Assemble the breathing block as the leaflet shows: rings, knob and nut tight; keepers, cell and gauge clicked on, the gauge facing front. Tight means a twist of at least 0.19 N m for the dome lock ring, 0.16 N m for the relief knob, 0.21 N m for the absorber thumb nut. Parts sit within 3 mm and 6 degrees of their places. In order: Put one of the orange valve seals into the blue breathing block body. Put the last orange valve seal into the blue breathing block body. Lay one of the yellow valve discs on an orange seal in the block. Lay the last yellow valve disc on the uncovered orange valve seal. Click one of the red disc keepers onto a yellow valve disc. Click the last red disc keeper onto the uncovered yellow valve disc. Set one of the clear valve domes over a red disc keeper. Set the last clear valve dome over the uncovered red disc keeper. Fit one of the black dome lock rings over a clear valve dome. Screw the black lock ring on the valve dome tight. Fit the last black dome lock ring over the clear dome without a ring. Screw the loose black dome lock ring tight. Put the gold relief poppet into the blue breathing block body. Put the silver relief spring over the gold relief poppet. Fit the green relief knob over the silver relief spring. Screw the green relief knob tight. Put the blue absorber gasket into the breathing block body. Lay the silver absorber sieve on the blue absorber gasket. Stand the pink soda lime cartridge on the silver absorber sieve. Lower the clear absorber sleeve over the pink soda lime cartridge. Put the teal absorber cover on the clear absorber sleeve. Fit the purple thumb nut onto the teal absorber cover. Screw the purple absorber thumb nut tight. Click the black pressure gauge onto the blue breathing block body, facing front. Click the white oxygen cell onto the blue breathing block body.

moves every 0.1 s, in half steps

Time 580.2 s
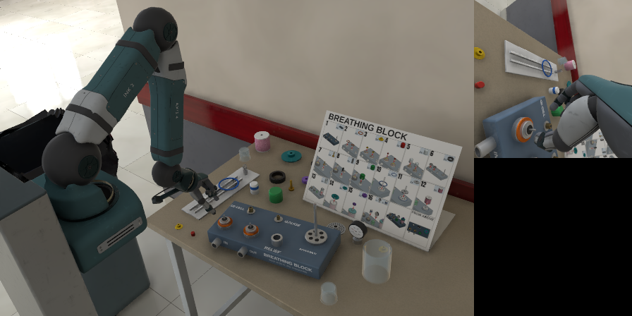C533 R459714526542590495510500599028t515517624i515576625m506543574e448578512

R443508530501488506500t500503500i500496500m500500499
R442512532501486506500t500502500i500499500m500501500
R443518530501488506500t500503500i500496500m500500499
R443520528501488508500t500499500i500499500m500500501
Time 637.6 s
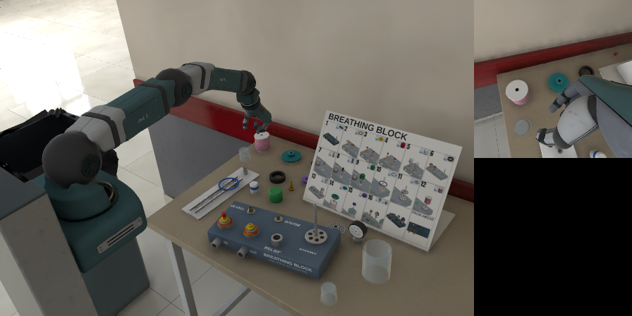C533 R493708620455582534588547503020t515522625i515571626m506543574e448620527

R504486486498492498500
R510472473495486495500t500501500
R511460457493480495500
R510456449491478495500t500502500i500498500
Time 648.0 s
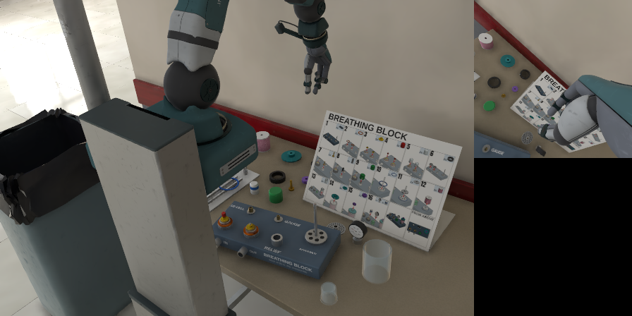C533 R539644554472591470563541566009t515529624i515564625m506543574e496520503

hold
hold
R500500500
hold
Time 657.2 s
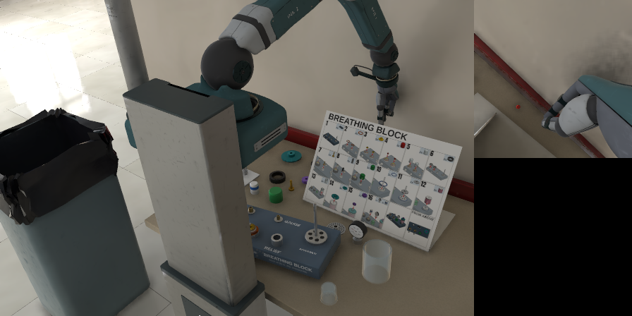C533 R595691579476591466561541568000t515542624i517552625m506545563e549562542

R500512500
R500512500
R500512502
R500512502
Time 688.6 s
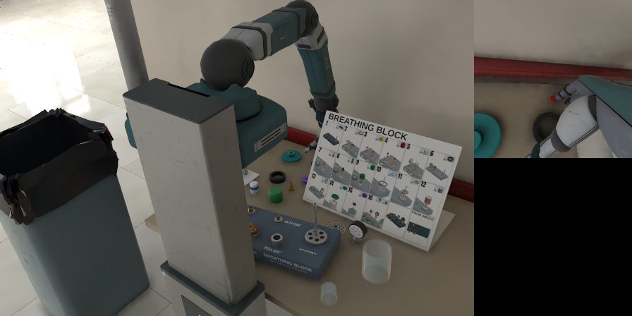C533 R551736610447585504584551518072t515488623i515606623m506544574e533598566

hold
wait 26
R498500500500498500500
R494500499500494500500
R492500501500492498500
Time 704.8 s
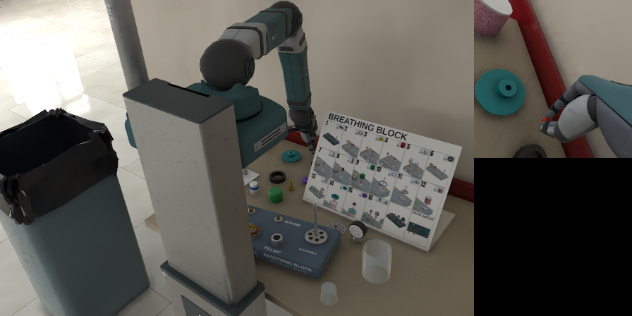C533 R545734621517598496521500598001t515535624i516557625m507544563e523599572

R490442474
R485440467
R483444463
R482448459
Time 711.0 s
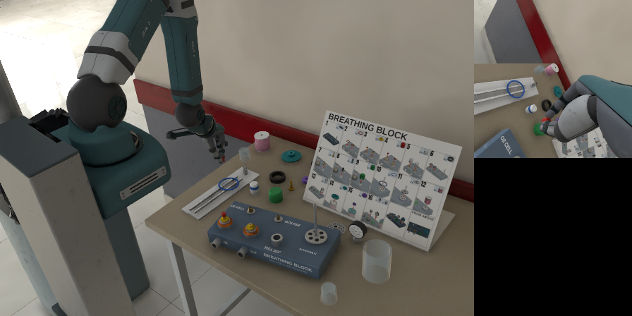C533 R467689551517598495526501597001t515535624i516557625m507545563e456548526

B494500525
R502500498 B497500512
hold
hold
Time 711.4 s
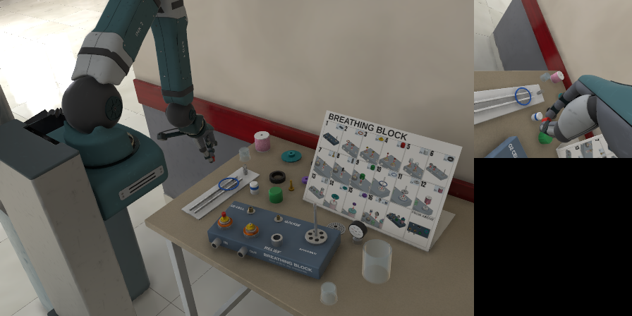C533 R462689552517598496521501598001t515535624i516557625m507545563e451548527

R502500500500500500500
hold
hold
R500500500
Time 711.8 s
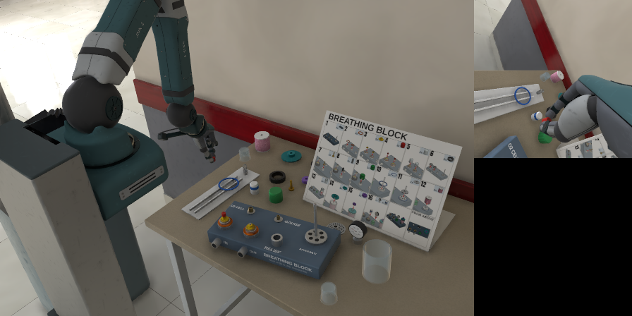C533 R462689552517598495522501598001t515535624i516557625m507545563e451548526

hold
Rt500508497
hold
hold
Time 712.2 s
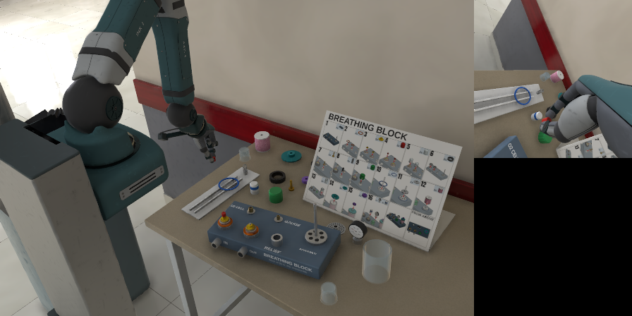C533 R462689552517598495522501598001t515535624i516557625m507545563e451548526

R505504493500502500500
R511508483502506500500
R519516469502510500500
R527524456500514500500
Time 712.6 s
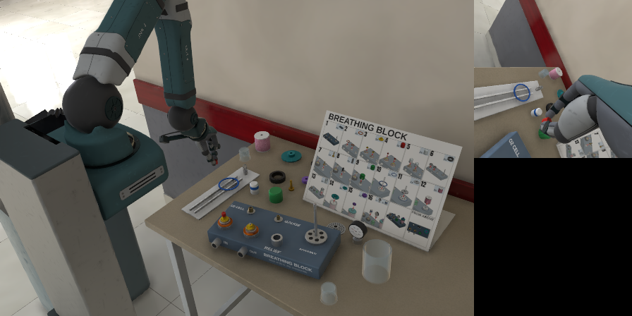C533 R464691549517598496526500597001t515535624i516557625m507545563e454551526

R530528448500516500500
R532528448500516500500
R535528447500518500500
R535528445500518500500
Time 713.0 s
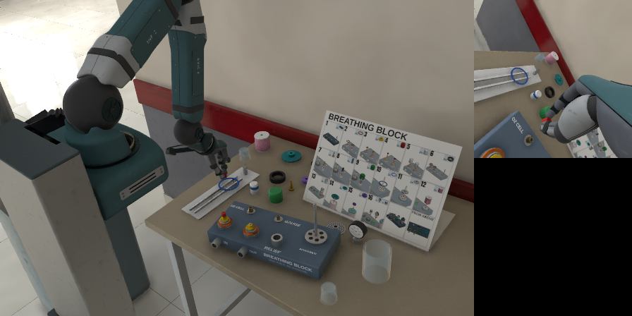C533 R471697538516599494537500593001t515535624i516557625m507545563e464558525

R533528444500518500500
R533530446500518500500
R534532449500518500500
R534532449500518500500
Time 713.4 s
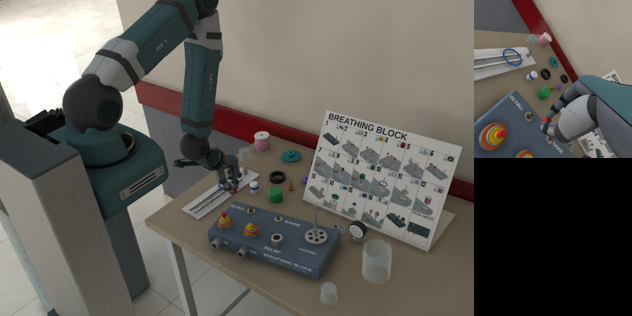C533 R477703528515599492548500588001t515535624i516557625m507545563e474566521

R532536450500518500500
R530540452500518500500
R527540458500516500500
R522538465500512500500
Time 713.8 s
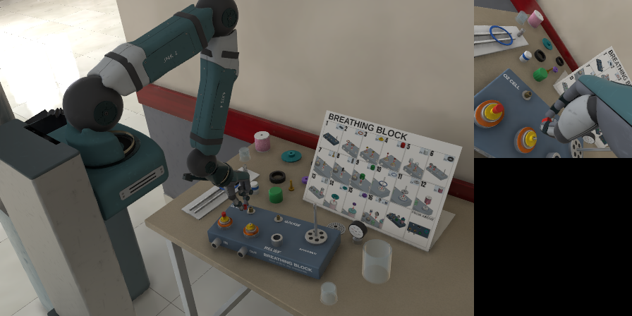C533 R484712518513599490561500579001t515535624i516557625m507545563e484575516

R516532474500510498500
R511524479500506500500
R508514487498504500500
hold
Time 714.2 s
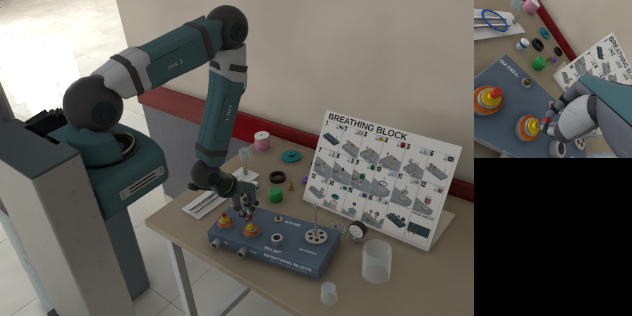C533 R486717514513599489565500576001t515535624i516557625m507545563e488581513

hold
hold
R498502500
R498506498
R498506500
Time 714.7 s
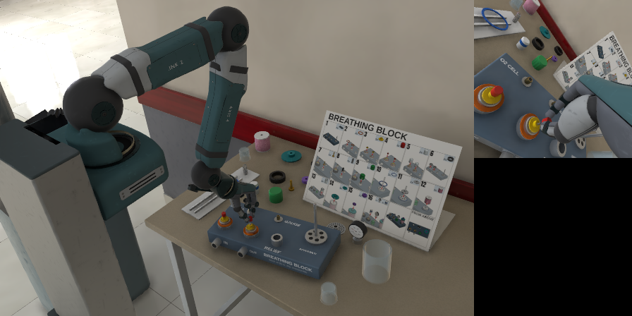C533 R486718513513598488565500576001t515535624i516557625m507545563e488582513

R498506500
hold
hold
hold
R498500500500500500500
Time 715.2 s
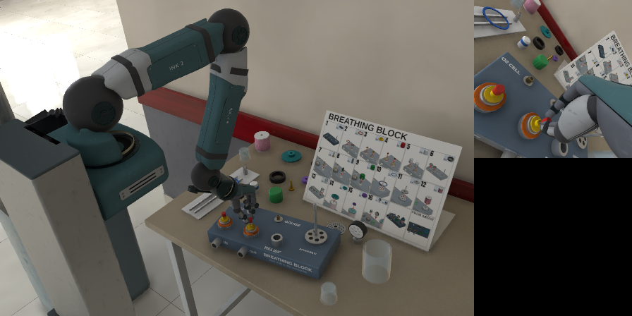C533 R486719513513598488565500576001t515535624i516557625m507545563e488583513

R498502502
hold
R500504500
R500504500
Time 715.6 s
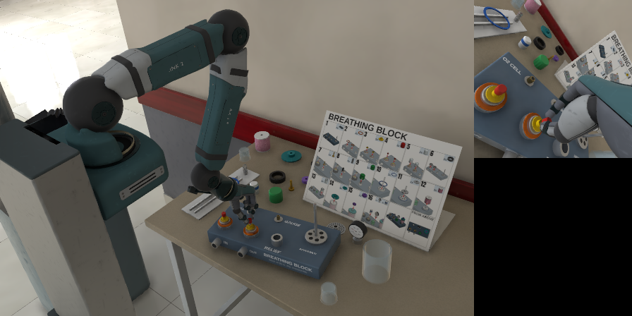C533 R486719513513599489565500576001t515535623i516557625m507545563e488584513

R500504500
hold
R500502500
R500504500
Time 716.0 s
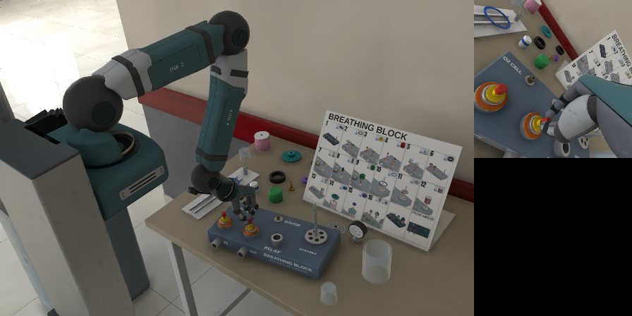C533 R486720513513599489565500576001t515535624i516557625m507545563e488584513

Rt501507499
R500502500
R500502500
hold
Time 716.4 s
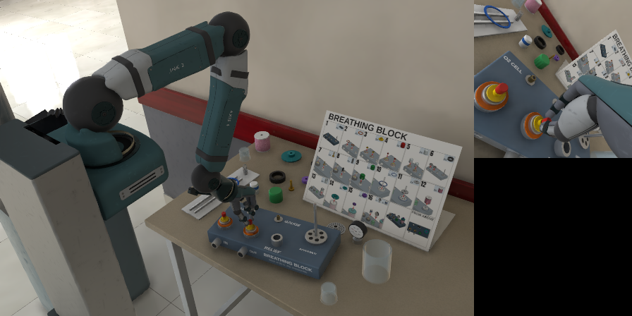C533 R486720513513599489565500576001t515535624i516557625m507545563e488585513

hold
hold
hold
R498502500
hold
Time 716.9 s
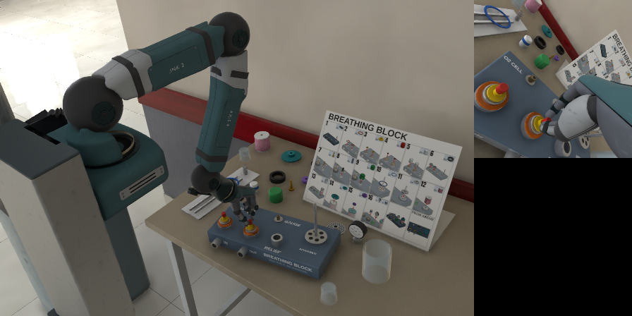C533 R486720513513599489565500576001t515535624i516557625m507545563e488585513

R500504500
hold
Rt502508497
R500502500
hold
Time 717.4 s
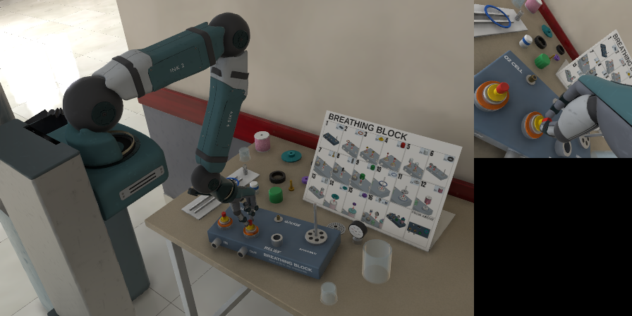C533 R486721513513599489565500576001t515535624i516557625m507545563e488586513

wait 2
R500500500
hold
R500498500
Rt501505499i501495498
R500498500t501503500i501497499m500500502
R500496500m500500503
Ri500497499m500499504
Rt501505499i500496499
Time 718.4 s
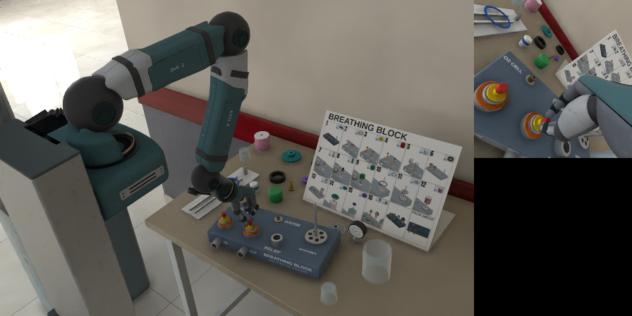C533 R486720513513599489565500576002t516534625i516557625m507544565e488585513

Rt501506498i500495498
Ri501494498
Rt501505499i501495499
Rt500501500i500499500
Rt500499500i500501500
Rt500497500i499504500
Rt500495500i499505500
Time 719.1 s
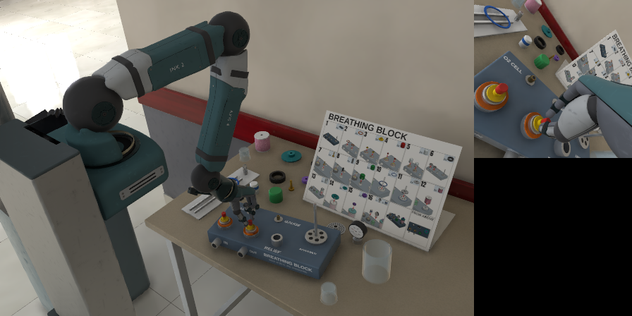C533 R486720513513599489565500576004t515532625i516559626m507544567e488585513

Rt500493500i499508500m500500502
Rt500495500m500500505
Rt500498500
Rm499500505
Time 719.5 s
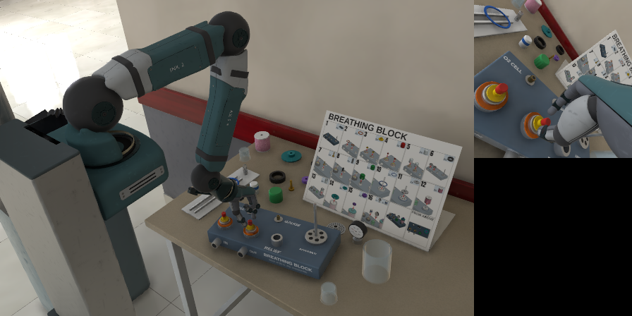C533 R486720513513599489565500576013t515527625i515566626m507544571e488585513

Rm499500502
Rt500497500i500503500m500500502
R500498500
R500492500t500496500i500503500m500500501
R501480496
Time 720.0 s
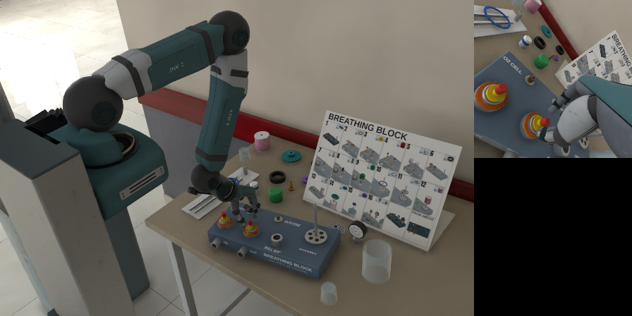C533 R486719513513599489565500576017t515524625i515569626m507543574e488584513

R506470489500504500500t500496500i500503500
R523470471500512500500i500503500
R540476454500520500500t500496500i500504500
R549488443500524500500
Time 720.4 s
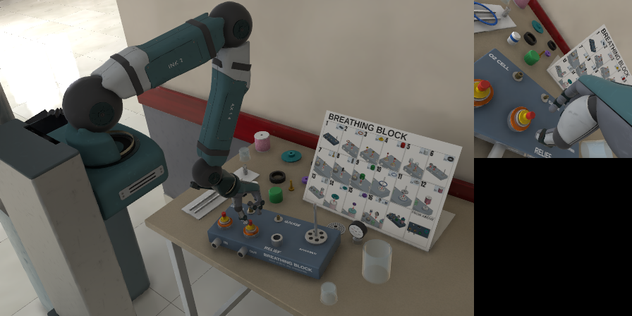C533 R490714508512598487571500571022t515521625i515573626m506543574e491578507

R554498440500526500500t500496500i500504500
R554502440500526500500
R554502440500524500500t500496500i500504500
R554504440500524500500
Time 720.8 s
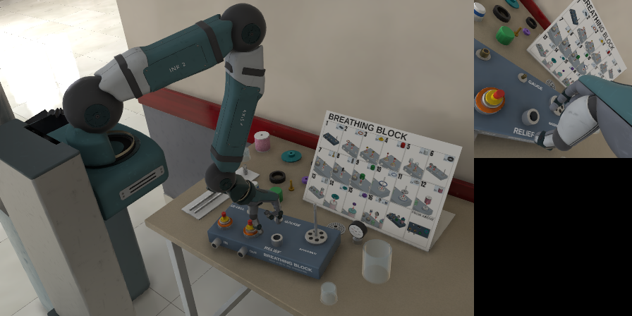C533 R500714497509599486582500558027t515517625i515576626m506543574e498576493

R554504438500522500500t500496500i500504500
R554504438500522498500
R552502439500520498500t500496500i500504500
R552504439500520500500
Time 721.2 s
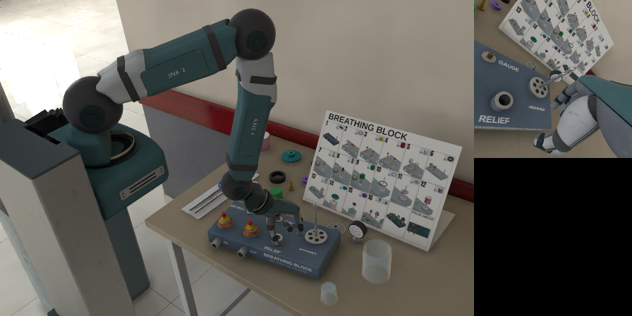C533 R513715483507599485591500542034t515513625i515581626m506543574e501576480

R554504438500520500500t500497500i500503500
R552510437500518500500
R550516439498516500500t500497500i500502500
R545526442498516500500
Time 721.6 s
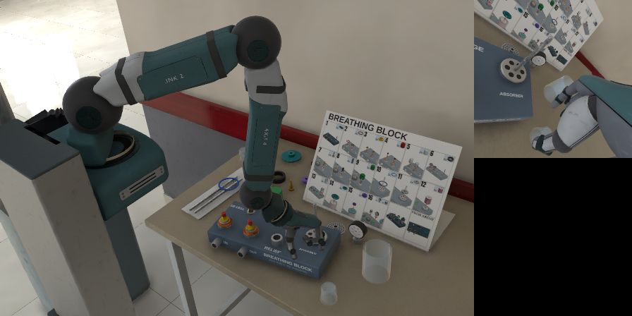C533 R524717471505599484596500529038t515510625i515584626m506543574e503577468

R541534446500514500500i500502500
R534548451500512500500
R529556456500510500500
R519556471500506500500
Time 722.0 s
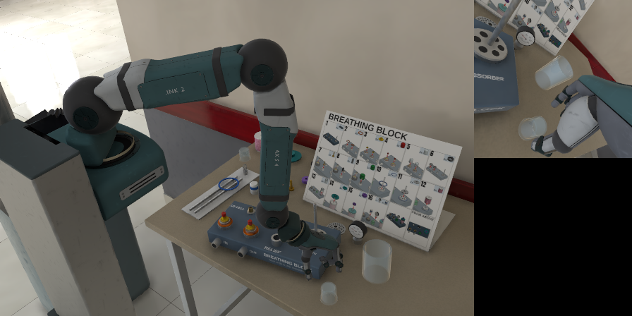C533 R532725462503599483598501520041t515509625i515585626m506543574e505586460

R511552483500504498500
R503542494
R498532498
R498516500
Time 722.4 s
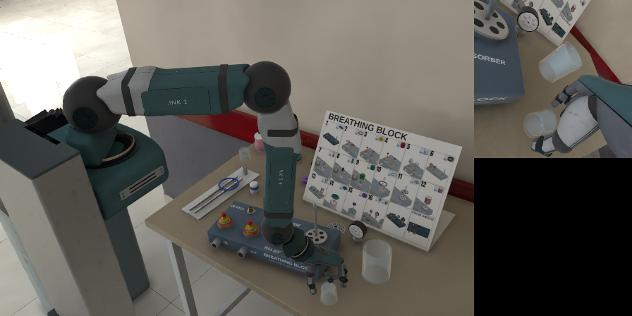C533 R534736459503599483598500518041t515509625i515585626m506543574e506595459

hold
R500500500
hold
Rt500503500i500496500
hold
Ri500496500
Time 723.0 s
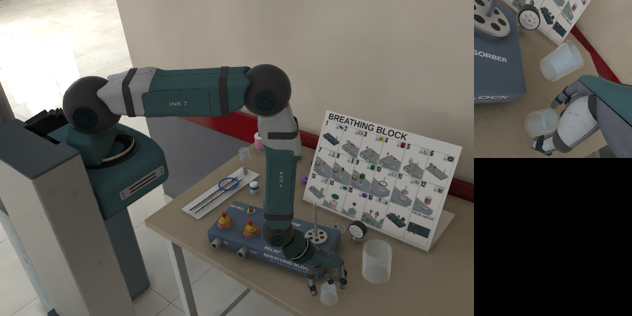C533 R534737459503599483598500518037t515511625i515582626m506543574e506596459

Rt500503500i500496500
Ri500495500
Rt500503500i500495500
Rt500503500i500495500
Rt500504500i500494500
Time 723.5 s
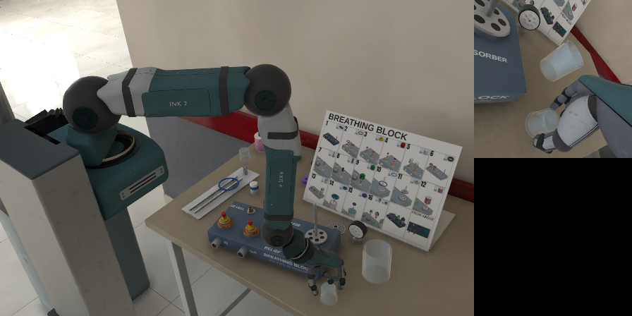C533 R534737459503599483598500518032t515513625i515577626m506543574e506596459

Rt501504500i500494500
Rt501504500i500494500
Rt500505500i500494500
Rt500505500i500494500
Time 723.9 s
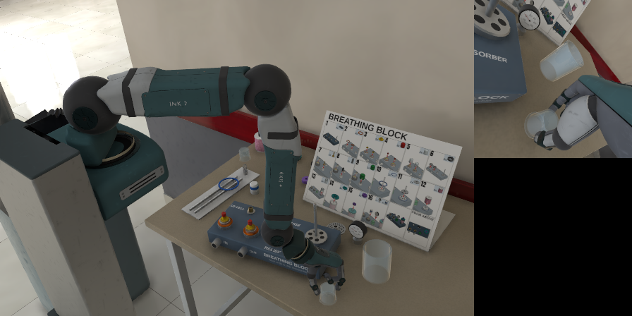C533 R534737459503599483598500518023t515518625i515570626m506543574e506596459

Rt500501499i500497499
Rt500505499i500494498m500500499
Rt501509498i501491497m500500497
hold
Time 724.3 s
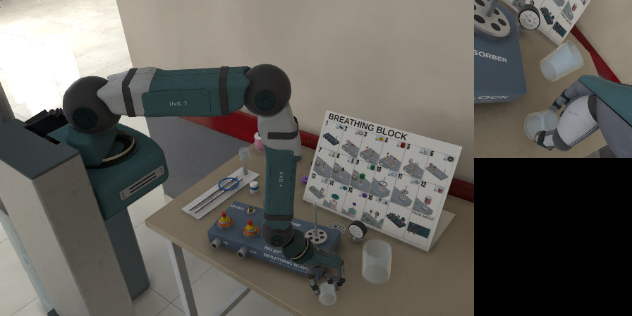C533 R534737459503599483598500518022t515518624i515568625m506543573e506596459

Ri501493499m500500497
Rm500500497
R500496500m500500497
R500494500i501492498m500500497
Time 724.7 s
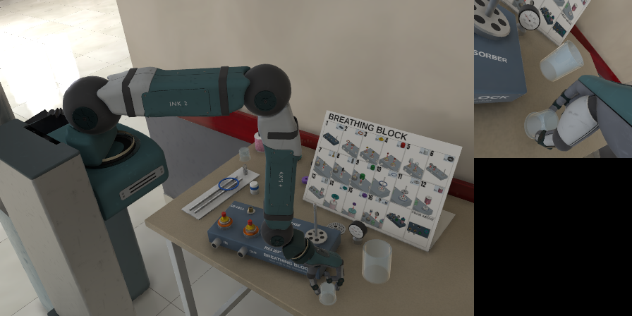C533 R534736459503599483598500518021t515519624i515569626m506544569e506596459

R500490500
R500486500t500508499m500500497
R498476502500498500500
R495464505
